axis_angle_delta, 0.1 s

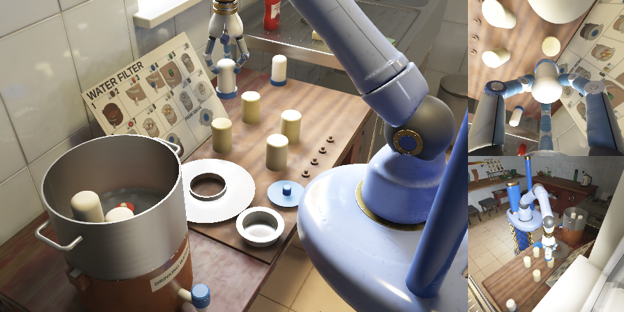R 620 -111 249, 1 0 -100, 98 22 0, 44, tips 0 -29 146, 27 16 147, -26 15 146. Base. Camera -144 671 805, 54 -57 -62, -73 -68 -1

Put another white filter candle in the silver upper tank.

position: -1.4 2.7 3.9; rotation: 0.00 0.11 0.99 6.5; gripper: 2.9; thumb: 0.0 1.1 -0.4; index: -1.4 -1.0 -0.6; middle: 1.3 -0.7 -0.5
base: 0.0 0.0 0.0
